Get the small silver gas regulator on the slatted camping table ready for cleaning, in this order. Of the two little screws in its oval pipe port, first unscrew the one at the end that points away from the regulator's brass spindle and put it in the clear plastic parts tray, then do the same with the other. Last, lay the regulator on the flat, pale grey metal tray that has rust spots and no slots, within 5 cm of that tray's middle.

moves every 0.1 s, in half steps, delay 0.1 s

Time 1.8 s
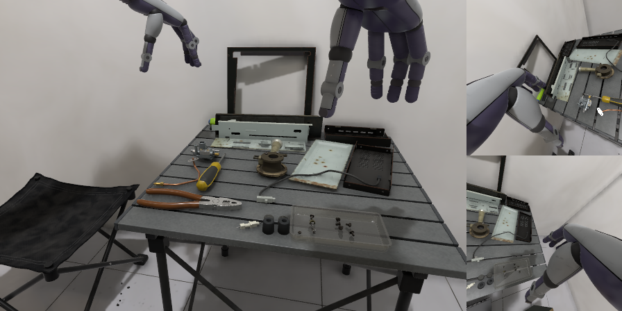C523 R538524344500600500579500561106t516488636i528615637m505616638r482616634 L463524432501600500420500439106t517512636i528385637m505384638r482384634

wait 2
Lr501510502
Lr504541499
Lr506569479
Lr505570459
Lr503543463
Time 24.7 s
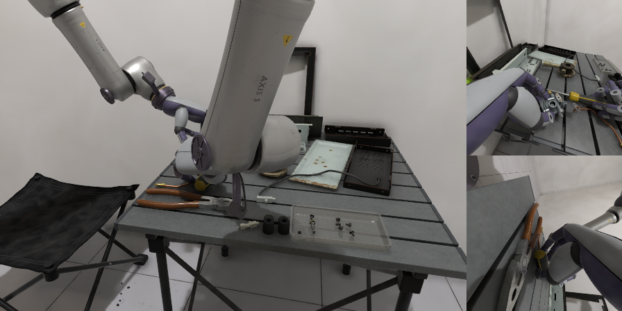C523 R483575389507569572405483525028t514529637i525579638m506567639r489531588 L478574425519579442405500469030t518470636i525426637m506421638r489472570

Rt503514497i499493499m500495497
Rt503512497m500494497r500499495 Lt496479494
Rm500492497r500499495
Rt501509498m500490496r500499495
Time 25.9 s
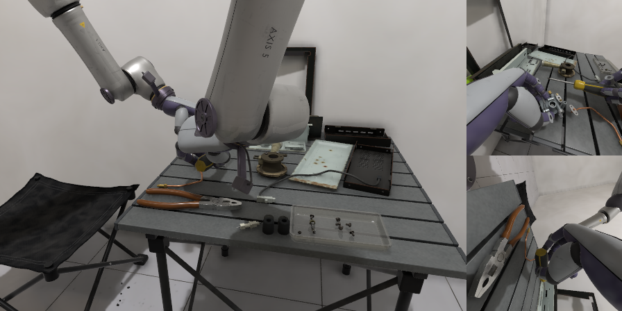C523 R486563388507570571405483525023t516532636i525575637m506568638r489528571 L478574425519579442405500469030t518470636i525426637m505421638r489472570

R509424498497500500500t499509497i500497499
R506424500494500500500t498511497i500496499m500490496 Lt495480494
R503426503489498497500
R498430504480498493500
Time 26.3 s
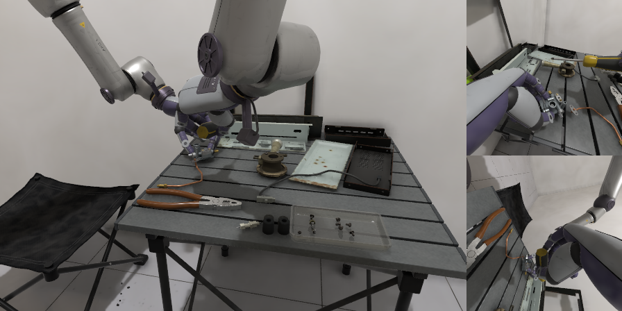C523 R487546388507572569405485526021t516533636i524573637m505568638r489528570 L478574425519579442405500469030t518470636i525426637m506421638r489472570

R493432507473498492500
R491434508471498492500
R491442508472498493500
R493458507479498495500
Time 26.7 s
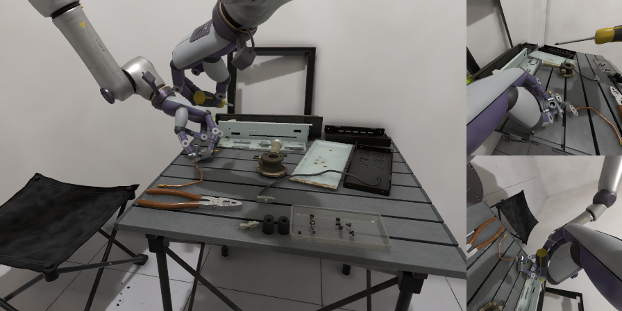C523 R486532388511584554404496526021t515533636i524572637m506568638r489528570 L478574425519579441405500469031t517471636i525426637m506421638r489472570

R496474504486500497500
R499490501
hold
R500500500
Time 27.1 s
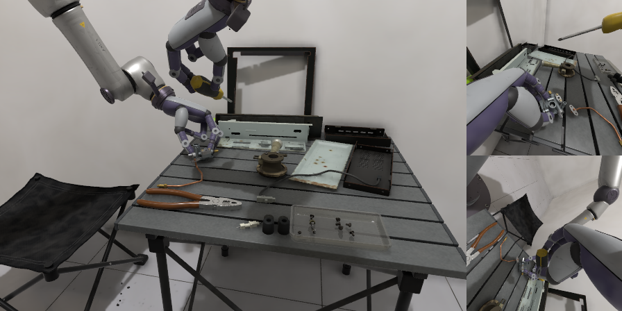C523 R485528389513588546403500526021t515533636i524572637m505568638r489528570 L478574425519579442405500469031t517471636i525426637m506421638r489472570

hold
R500498500500502500500t498508498i500500501m500492497
R500498500499510501500t498506499i500501501m500493498
R499496501500518503500t499504500i500502501m500494498
R500496503500526503500t500503500r500500501
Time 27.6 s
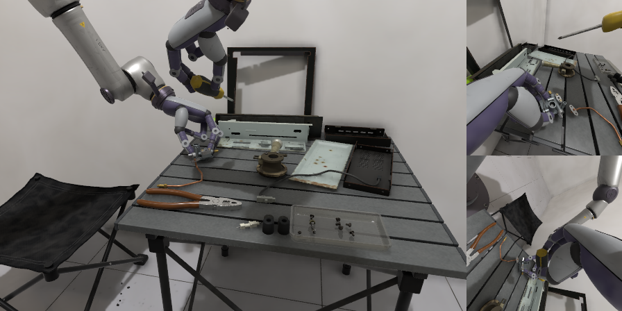C523 R485528389514588545404500529022t515532636i524573638m506568638r489528570 L478574425519579442405500469031t517471636i525426637m506421638r489472570

R501496501497530503500i500501500m500495498r500501503
R500496500494530503500t500503499r500501504
R500496500496532501500t500503499i500501500r500500505
R501496501497532503500m500496498r500500505
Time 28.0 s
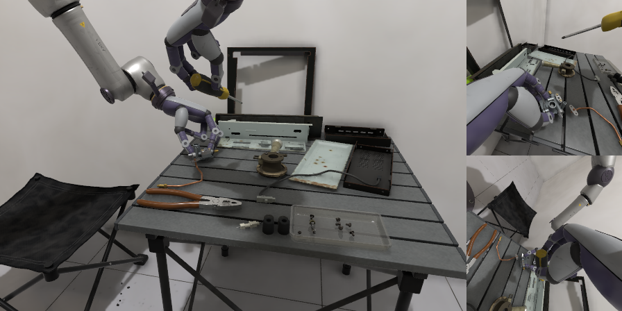C523 R485527389520589540413498549024t515531637i525574638m505568639r489529573 L478574425519579441405500469031t517471636i525426637m505421638r489472570

R501496501497532503500r500500504
R500494503497532503500r500501503
R499494501496532504500t500503500r500500503
R501496501494534503500 Li500506499m500518493
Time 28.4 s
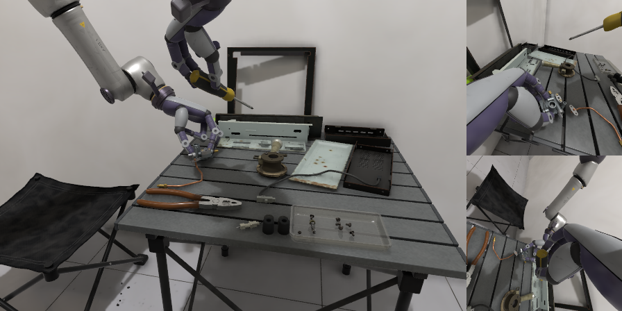C523 R486526389527591533427497568024t515531637i525575638m505568638r489529578 L478574425519579441405500469031t517471636i525426637m506421638r489472570

R503496503496534501500r500500502
R501496504497532503500
R500496503497532503500t500503499m500497499
R500494503497532503500
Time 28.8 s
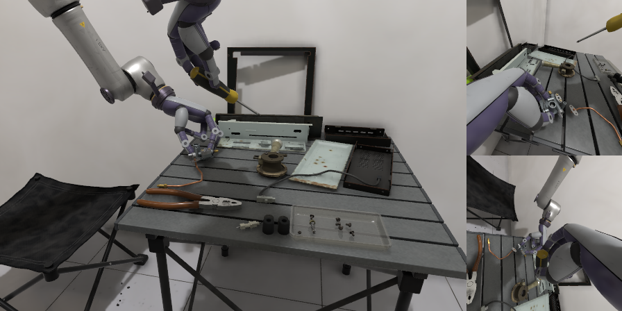C523 R487525389532592523447498585024t515530637i525575638m505568638r489529581 L478574425519579442405500469030t517471636i524427637m506421638r489472570

R503494503494532503500r500500501
R504496502494532503500 Lt495481495i500505499m500517493
R501496501497530503500
R501498501499522501500 Lt495482495i500504499
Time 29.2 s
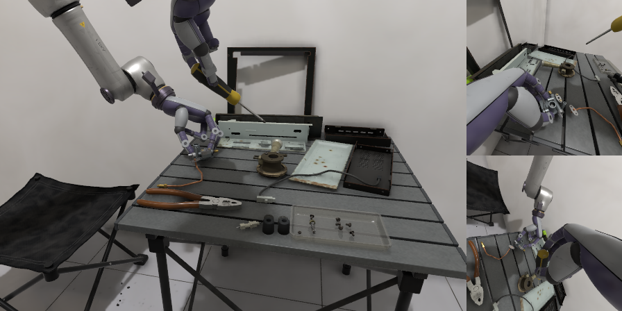C523 R487524389533594512469499595024t516531637i525575638m505568638r489529581 L478574425519579441405500469030t517471636i524427637m505421638r489472570

R500498503499514501500 Li500504499
Li501504499m500516494
Li501504499
hold
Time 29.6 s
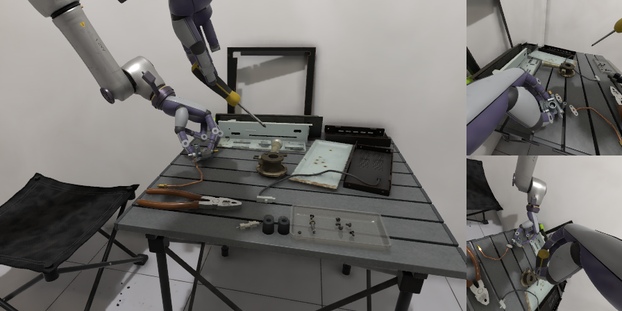C523 R487524389533594507480500598024t516531637i525575638m505568638r489529581 L478574425519579441405500469031t517471636i524427637m506421638r489472570

hold
R503500500497500508500t499508498i500498499m500494498
R503500500496500517500t500515496i500494498m500490496r500500498
R504498502495500521500t501523493i499490497m500487494r500499495
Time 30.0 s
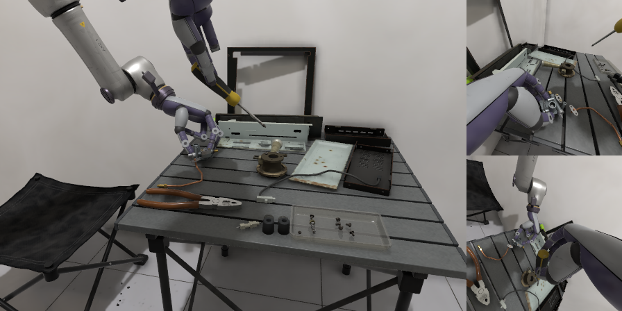C523 R487524389531595506480500598024t516531637i525575638m506568638r489529581 L478574425519579441405500469031t517471636i524427637m506421638r489472570

R504498502495500524500t501522493m500485493
R506498500495500524500r500499495
R507500499496500522500r500499495
R506500500496500522500t500519494r500500495
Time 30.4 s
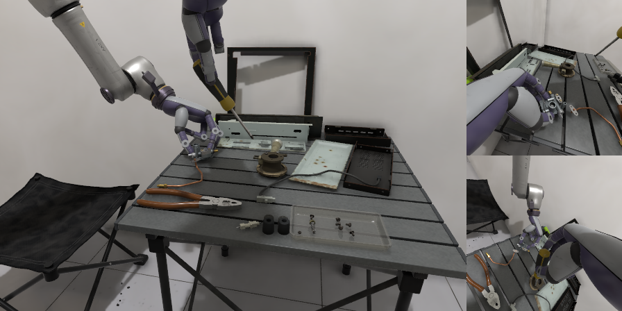C523 R487524389514599503480500598019t516534636i524571637m505568638r489528577 L478574425519579441405500469031t517471636i524427637m505421638r489472570

R503500500495500521500i500494499r500500496
R503500500498500513500t499518495i500495499m500486494
Rt499517495r500500498
Rt499516495i500496499m500488495
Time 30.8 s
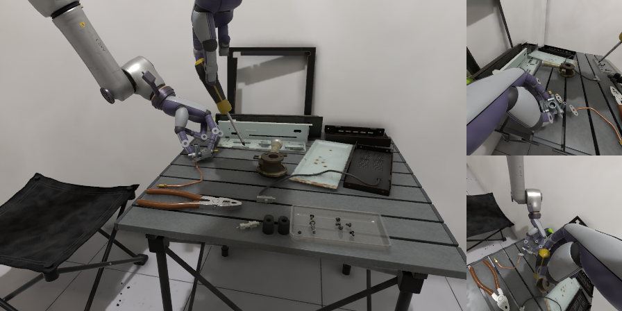C523 R488524389501600499480501598020t516533636i524571637m506568638r489528571 L478574425519579441405500469031t517471636i524427637m505421638r489472570

Rt499514496i500497499m500489495
R500498500500502500500t498510497i500499500m500491496
R499498501t498508498i501500500m500492497
R498500504500504500500t498506498i500501500m500493497
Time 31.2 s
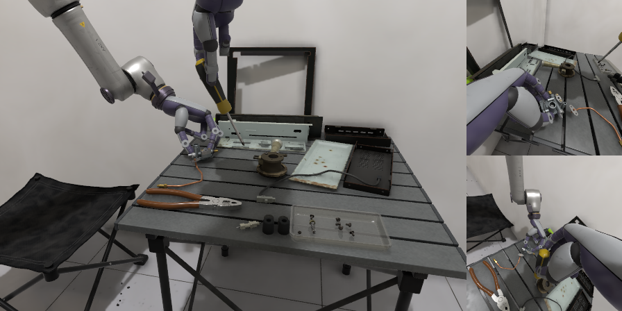C523 R488524389500600500480500598020t516533637i524572637m506568639r489528570 L478574425519579441405500469031t517471636i524427637m505421638r489472570

R501500507500508503500t499504499r500500501
R501500507500510503500t499504499i500501500m500494497r500501501
R501500507500512500500t500503500m500495498r500501503
R501500510500512500500t500503499r500501504
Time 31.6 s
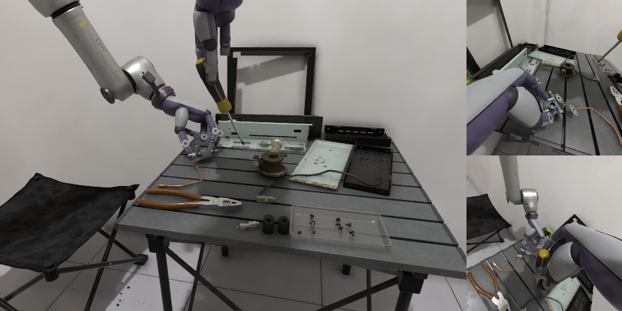C523 R488524390499600500486500599022t515532637i524573637m506568638r489528571 L478574425519579441405500469031t517471636i524427637m505421638r489472570

R501500510500510500500i500501500r500500505
R500500508500510500500r500500505
R500500508499510501500r500500504
R502500509499510501500r500500504
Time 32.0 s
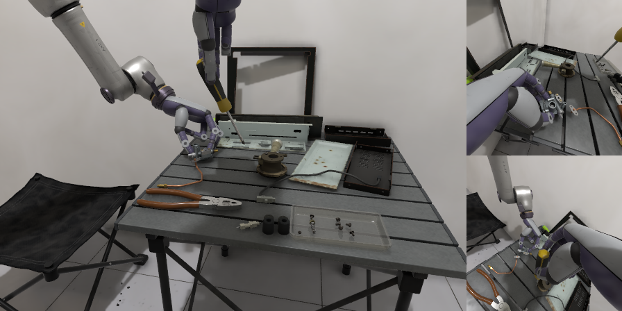C523 R488524392499600500494500600023t515531637i525574637m506568638r489528576 L478574425519579441405500469031t517471636i524427637m506421638r489472570

R502500509500512500500t500503500m500496499
R500498508500512500500i500501501
R500498508500510500500r500501501 Lt496481494i501504499m500517493
R502500509501510501500
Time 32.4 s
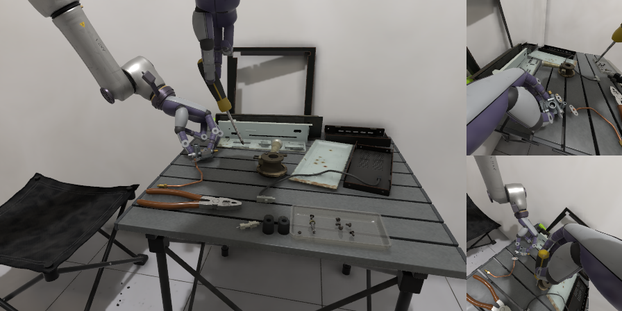C523 R488524393498600500503500600024t515530637i525574637m505568639r489528580 L478574425519579441405500469031t517471636i524427637m505421638r489472570

R501500507500508503500r500500501
R500500506499506501500r500500501
Lt497478494i500505499m500519493
Lt497478493i500506499m500519492
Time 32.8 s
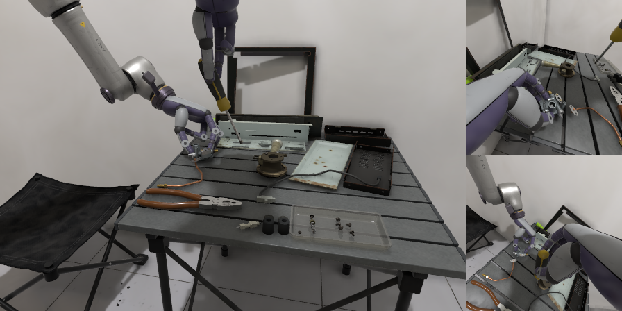C523 R488524395497600500509500600024t515530637i525575638m506568639r489529581 L478574425519579441405500469031t517471636i524427637m506421637r489472570

Li500506499
Li500506499
Rt500505499i500499500m500495498r500500501
Rt500512497i500495499m500492497r500500499 Lt497479494i500505499m500518493
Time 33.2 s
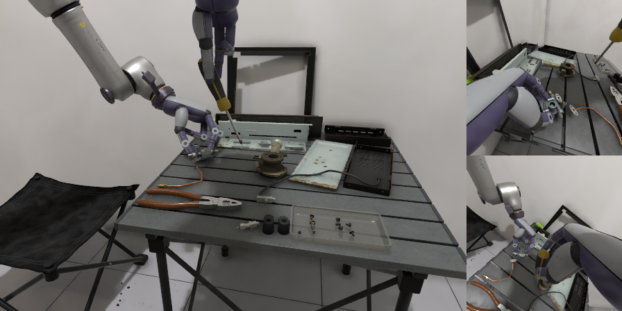C523 R488524395497600500509500600024t515530637i525575638m505567639r489529581 L478574425519579441405500469030t517471636i524427637m505421637r489472570

R500500500500500497500t501520494i499492498m500488495r500500496
Rt501522493i499491497m500487493r500499495 Lt496480494i501505499
R500500500500500497500m500485493r500499495
R500500500r500499495 Lt496481495i501504499
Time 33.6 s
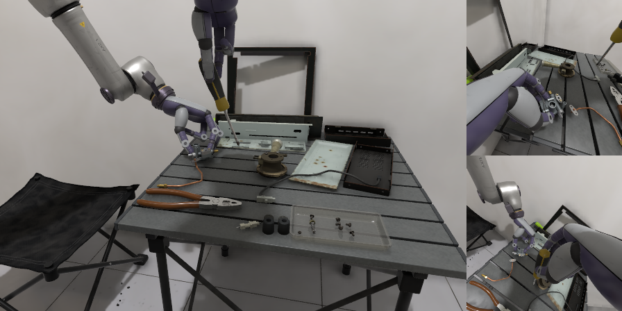C523 R488524395498600500510500600019t516533637i524571637m505567639r489529577 L478574425519579441405500469030t517471636i524427637m506421637r489472570

R499500501500500497500m500485493r500500495
Rt500521493r500500495
Lt496482495i501503499m500517493
Li501503499
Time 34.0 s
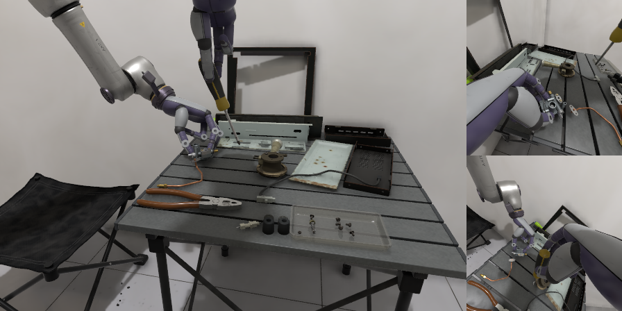C523 R488524395500600500510500600019t516533637i524571637m506567639r489528571 L478574425519579441405500469031t517471636i524427637m506421637r489472570

Li501503500
R501500499 Lt497480494i501504499m500518493
R506500497503506503500
R507498499507510507500
R510498499513516515500
